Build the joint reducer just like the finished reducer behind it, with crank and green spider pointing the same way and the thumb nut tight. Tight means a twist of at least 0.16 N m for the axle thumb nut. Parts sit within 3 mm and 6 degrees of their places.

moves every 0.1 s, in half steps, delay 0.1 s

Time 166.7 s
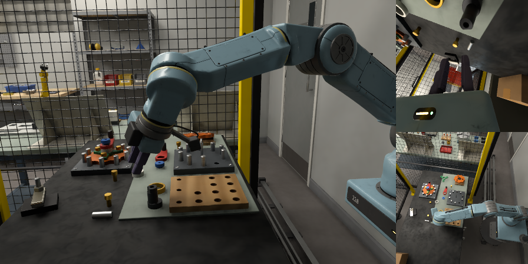C516 R465560383455588515536533413024e563504403

R460516482472522507500
R457520483472520507500
R459522484473520510500
R461522484475520510504
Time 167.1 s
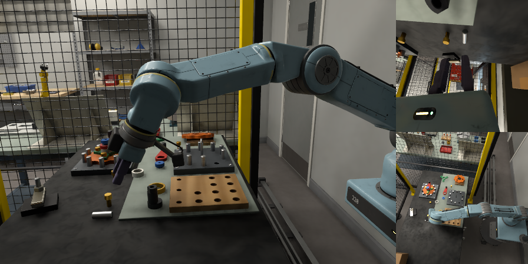C516 R456564380452587505520516403024e558515404

R460532486476520509500
R463540489477518507500
R477548492484512505497
R489550494492506504500
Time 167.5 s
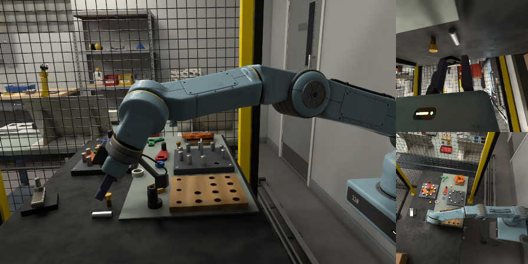C516 R449572377448585497506501400026e553526404

R497544497
R498536499
R499522502500500500500
R499514502
